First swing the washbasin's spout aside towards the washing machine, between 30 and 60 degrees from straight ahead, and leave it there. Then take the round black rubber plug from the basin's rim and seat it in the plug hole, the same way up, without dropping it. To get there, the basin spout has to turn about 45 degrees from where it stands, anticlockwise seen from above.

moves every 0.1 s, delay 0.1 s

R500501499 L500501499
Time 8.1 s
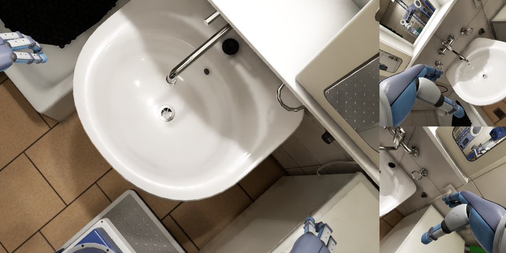C582 R539652227500600500576500565081t513490603i518589604m503590605r489590602e481602138 L434646292500600500424500435081t513510603i518411604m503411605r489410602e441602203

hold
Li501500500r500509501
R499500500 L499500500m501500500r500536496
Li502500500m502500500r502553473
Lr502543457
Lr502519463
hold
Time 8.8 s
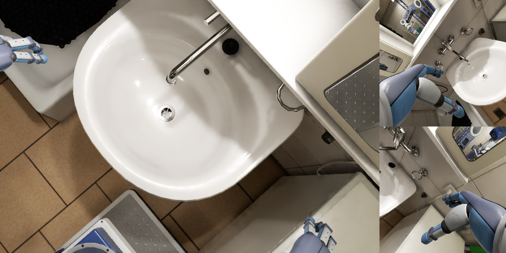C582 R539652227500600500576500565081t513490603i518589604m503590605r489590602e481602138 L434645293500600500424500435081t513510603i520411604m505411605r491464577e441602203

Lr500501494
Lt500499500i500501500m500501500r500500496
L504506502500502499500t500488501i500515501m500512500
L510514506501504498500t500488501r500499498
L517523512501508498500t500486501i500512500m500512500
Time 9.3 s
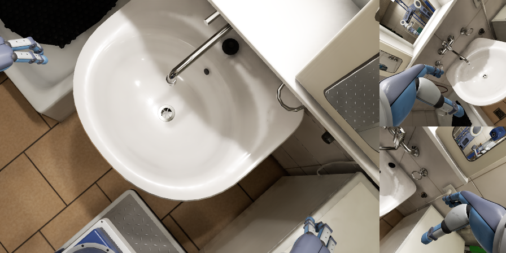C582 R539652227500600500576500565081t513490603i518589604m503590605r489590602e481602138 L434646293500600500423500436079t513507604i520416605m505414605r491467556e441602203

L524532518501511497500t500487500i500511500m500512500
L528538521502513496500t500487500i500512500m500512500
L529539521502514495500t500488500i500512500m500512500
L530539521502514495500t500491500i500505500
L529539521502514495500t500497500i500504500m500505500
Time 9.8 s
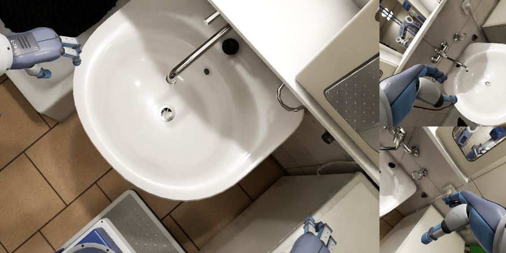C582 R539652227500600500576500565081t513490603i518589604m503590605r489590602e481602138 L450666304508600502411508456035t513485605i520439605m505436605r491466556e440604220

L529539521502514495500t500497500m500504500
L530539521502514495500t500494499i500505499m500504499r500500499
L530539521503513496500t500499500i500501500m500501500r501500500
L529540521502513496500t499500500i500499500
L530539520502512496500t500501500
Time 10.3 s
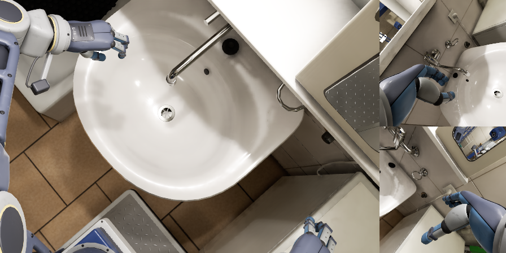C582 R539652227500600500576500565081t513490603i518589604m503590605r489590602e481602138 L465685315516599502404516479025t513479604i520443605m505441605r492466555e440611238

L531538518502510496500
L531536515501507497500r499500500
L531535512501504499500
L526529509
L519521505
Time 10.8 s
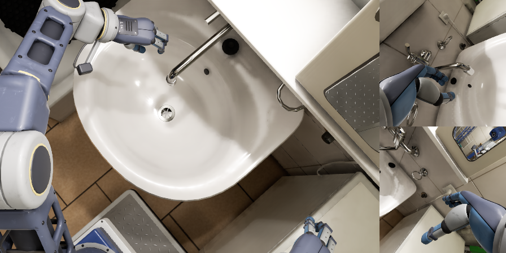C582 R539652227500600500576500565081t513490603i518589604m503590605r489590602e481602138 L484707324522598501403522496027t513480604i520441605m505440605r491466556e444626258

L511512502500500499500
hold
hold
hold
hold
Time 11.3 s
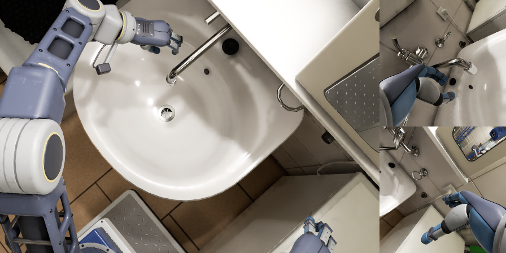C582 R539652227500600500576500565081t513490603i518589604m503590605r489590602e481602138 L488711325523597501403523496027t513480604i520441605m505440605r491466556e445627260

hold
L499501499
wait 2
L500500499
L506500493
L512500485
L515500479
L516500476
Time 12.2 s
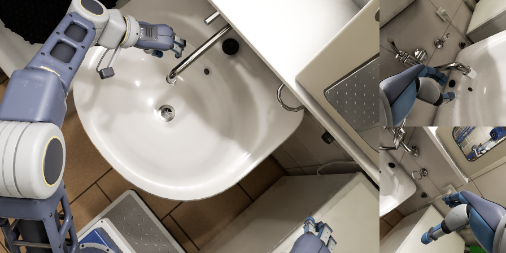C582 R539652227500600500576500565081t513490603i518589604m503590605r489590602e481602138 L490711322523597501403523496027t513480604i520441605m505440605r491466556e446626258

L518500475
L520501476
L521501478
L522500479
L524500481
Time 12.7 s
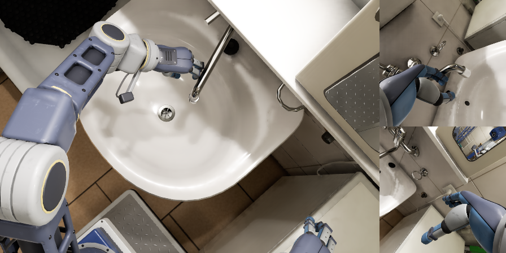C582 R539652227500600500576500565081t513490603i518589604m503590605r489590602e481602138 L501711310523597501403523496027t513480604i520441605m505440605r491466556e449620252

L525501484
L522500487
L516501490
L508501495
L503500498
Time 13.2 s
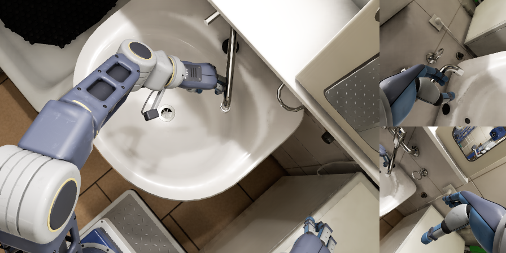C582 R539652227500600500576500565081t513490603i518589604m503590605r489590602e481602138 L512711302523597501403523496026t513480604i520441605m505441605r491466556e453618248

hold
hold
L491508502
L483517506
L480524518500500502500
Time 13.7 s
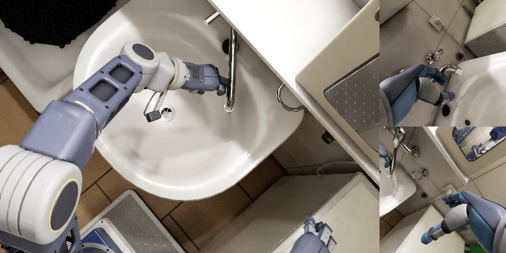C582 R539652227500600500576500565081t513490603i518589604m503590605r489590602e481602138 L512712302523597501403523496027t513480604i520441605m505441605r491466556e453618249

L482527530500499503500
L490525541500498504500
L500520548500498505500
L505518551500498505500
L508517550500497505500
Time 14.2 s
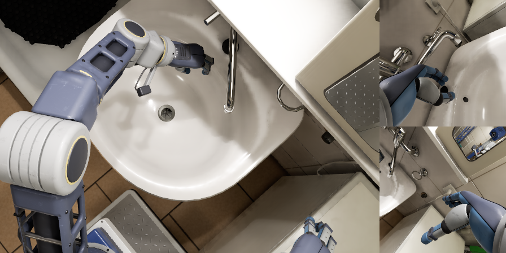C582 R539652227500600500576500565081t513490603i518589604m503590605r489590602e481602138 L506725320517599500402517494027t513480604i520441605m505440605r491466556e454631263

L516515543500498504500
R500501499 L523512534501499503500
L521508521
L515504510
L509502504
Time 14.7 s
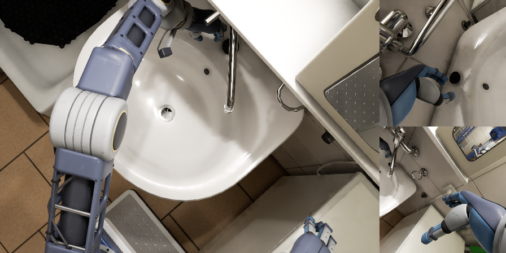C582 R539652227500600500576500565081t513490603i518589604m503590605r489590602e481602138 L514732341510599501401510491027t513480604i520441605m505440605r491466556e464649274

L506501502
L503501501
hold
hold
L505504498
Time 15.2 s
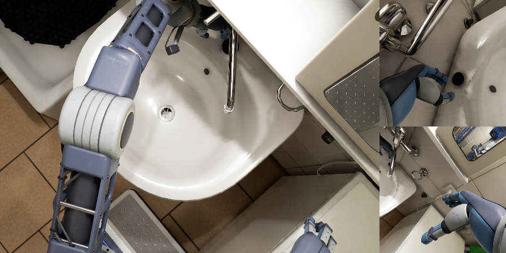C582 R539652227500600500576500565081t513490603i518589604m503590605r489590602e481602138 L517733343510599501401510491027t513480604i520441605m505440605r491466556e465651275

L512509497
L517513496
L519514495
L519514495
L516512496
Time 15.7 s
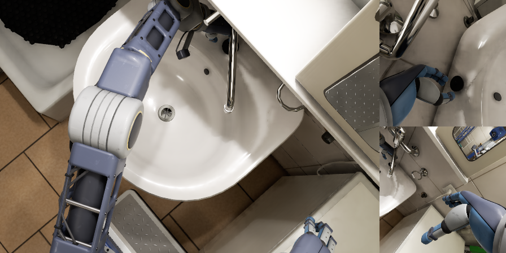C582 R539652227500600500576500565081t513490603i518589604m503590605r489590602e481602138 L524738341510599501401510491027t513480604i520441605m505440605r491466556e469654275

L511510498
L506509498
L503508499
L501508500
L501505500
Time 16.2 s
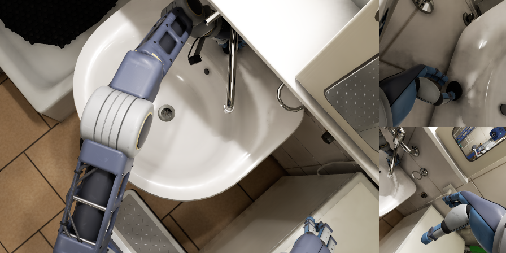C582 R539652227500600500576500565081t513490603i518589604m503590605r489590602e481602138 L530743340510599501401510491027t513480604i520441605m505440605r491466556e472658276

hold
hold
hold
Lt500496500i500505500m500505500
L498500499
Lt500496500i500505500m500505500
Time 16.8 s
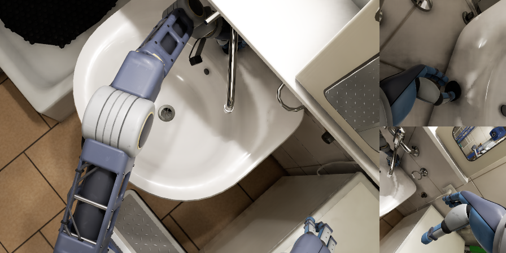C582 R539652227500600500576500565081t513490603i518589604m503590605r489590602e481602138 L530744340510599501401510491023t513478604i520443605m505443605r491466556e472659276

L498501500t500496500i500505500m500505500
Li500505500m500505500
Lt500496500i500505500m500505500
Lt500496500i500504500m500505500
Lt500496500
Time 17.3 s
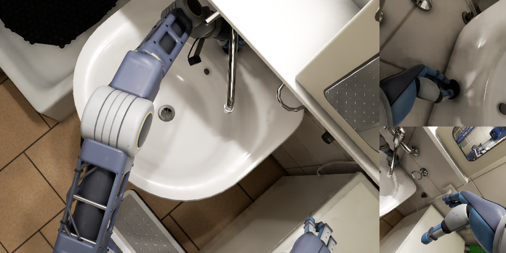C582 R539652227500600500576500565081t513490603i518589604m503590605r489590602e481602138 L530744340510599501401510491010t513473605i520450606m505450606r491466556e472659276

Lt500497499m500501499
Lt500492497i499504498m500503498r500500498
Lt501487495i499507497m500505497
Lr500500497
L499499499i498507497m500505498
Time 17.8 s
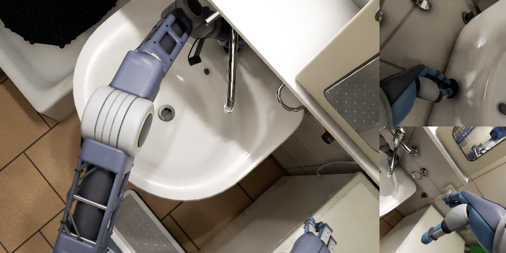C582 R539652227500600500576500565081t513490603i518589604m503590605r489590602e481602138 L530744340510599501401510491004t512470603i520452605m505454604r491466554e472659276

L495495499r500500498
L489490498r500500498e497489496
L478485496m499504498r500500498
L469481493t501494498i500505498m499502499r500500498
L462486484499500501500r500499498
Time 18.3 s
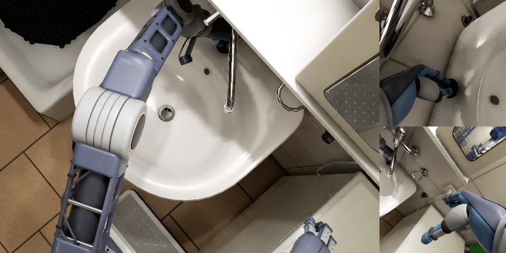C582 R539652227500600500576500565081t513490603i518589604m503590605r489590602e481602138 L522739339510599501401510491004t513469603i519452605m505455604r491466551e469654275

L461495474499500502500i499506498r500499498
L463506467500500503500t501493498i498507498r500499498
L466517463t501491498m500503499
L470525464499500502500t502490497i498508497r500499499
L472530467r500499499e483498501
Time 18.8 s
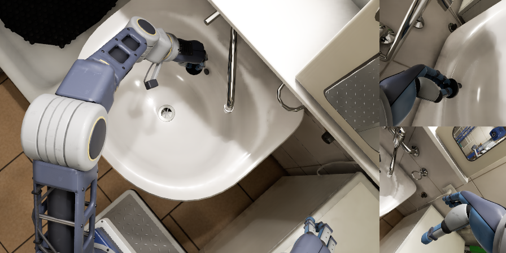C582 R539652227500600500576500565081t513490603i518589604m503590605r489590602e481602138 L502741323507600501401507491003t512469603i520452605m505455604r491465548e457640269

L475533469e482504505
L476536470e478510509
L476536472e476513510
L478533474
L485524481
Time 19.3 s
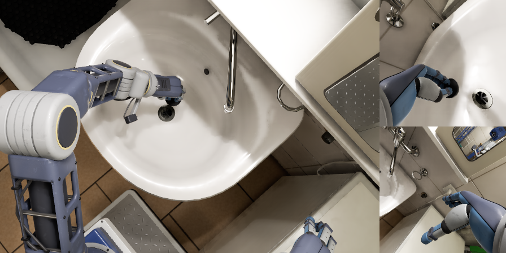C582 R539652227500600500576500565081t513490603i518589604m503590605r489590602e481602138 L489760307506600500401506490003t513469603i519452605m505455604r491464547e445643273

L491515489
L495508494
L497505496
L498503498
hold
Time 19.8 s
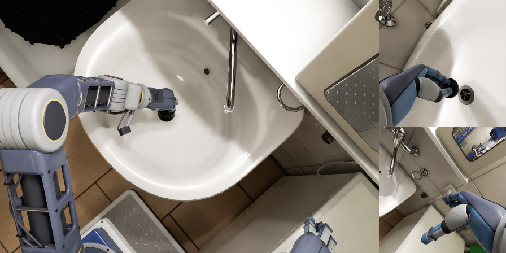C582 R539652227500600500576500565081t513490603i518589604m503590605r489590602e481602138 L485766302506600500401506491003t513469603i519452605m505455604r491464547e439647275

hold
hold
L499509500
L498518500
L497523499
L497523499500500501500
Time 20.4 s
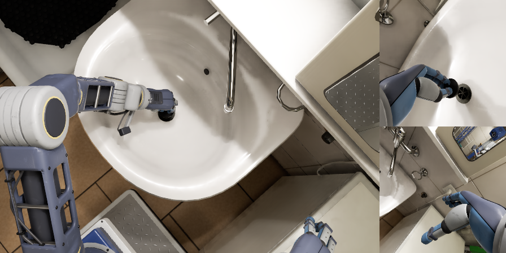C582 R539652227500600500576500565081t513490603i518589604m503590605r489590602e481602138 L484770302506600500401506491003t513469603i519452605m505455604r491464547e438651277

L499519500
L500513500
L500510500
L500508499t500490497i499509497m500502499
L500505499
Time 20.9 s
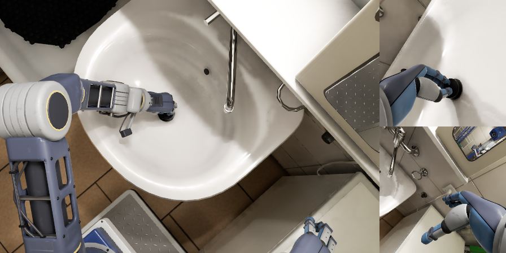C582 R539652227500600500576500565081t513490603i518589604m503590605r489590602e481602138 L484779302505600500401505491003t513469603i519452605m505455604r491464547e436658280

hold
hold
L499501500t500496498i499505498m500501499
L499500500t500501500i499500500m500501500
Lt500502500i500498500m500498500
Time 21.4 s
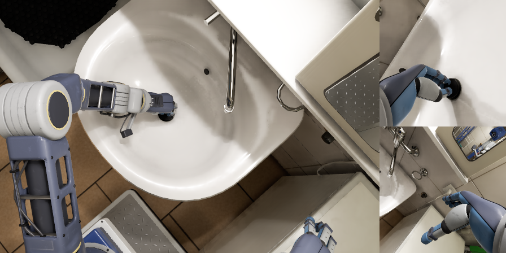C582 R539652227500600500576500565081t513490603i518589604m503590605r489590602e481602138 L484780302505600500401505491003t512469603i520452605m505454604r491464547e436659281

L499499499t500504500i500496500m500496500
L500499499t500511501i501489500m500487500r500501502
L500498500t501522500i500481499m500481500r500501504
L500491500t501516501i500485500m500483501r500501504
L499482499t500509500i499492500r500501505
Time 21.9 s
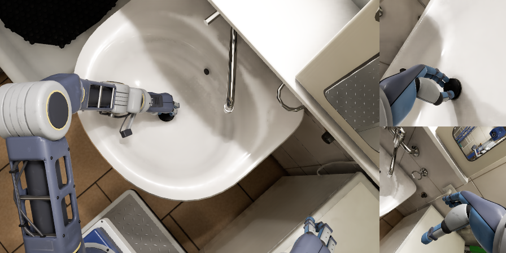C582 R539652227500600500576500565081t513490603i518589604m503590605r489590602e481602138 L484779302505600500401505491027t512481604i521440605m505442605r491465549e436659280

L497473499r500501504
L494465499r500501504
L487460497
L481458496m501499500
L479457496
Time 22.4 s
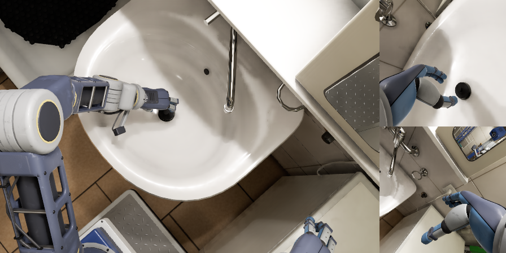C582 R539652227500600500576500565081t513490603i518589604m503590605r489590602e481602138 L481763301505600500401505491045t512490604i520432605m505432605r491467555e437644273

L479457496
L479457496
L478458496
L480461496
L483465497
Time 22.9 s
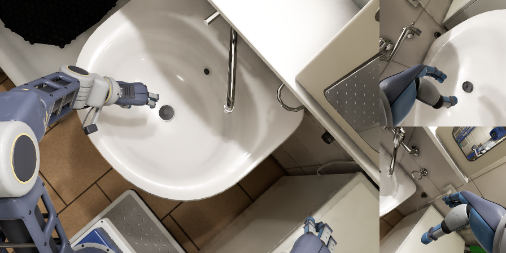C582 R539652227500600500576500565081t513490603i518589604m503590605r489590602e481602138 L468736299505600500401505490045t512490604i520432605m506432605r491467556e436622254

L487474498
L492484498
L496493499
hold
hold
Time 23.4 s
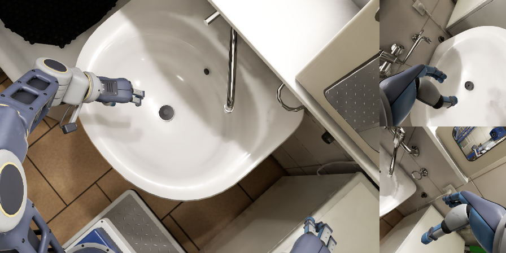C582 R539652227500600500576500565081t513490603i518589604m503590605r489590602e481602138 L463726298505600500401505491045t512490604i520432605m506432605r491467556e436618248

hold
hold
hold
hold
hold
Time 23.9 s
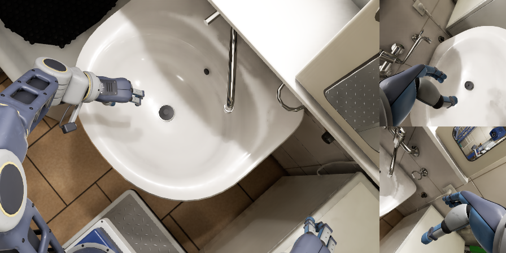C582 R539652227500600500576500565081t513490603i518589604m503590605r489590602e481602138 L463726298505600500401505491045t512490604i520432605m506432605r491467556e436618248

hold
hold
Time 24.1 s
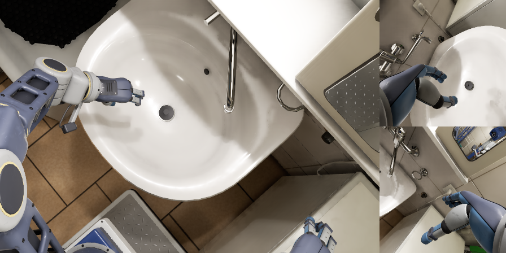C582 R539652227500600500576500565081t513490603i518589604m503590605r489590602e481602138 L463726298505600500401505491045t512490604i520432605m506432605r491467556e436618248

hold
hold
hold
hold
L500501500
done
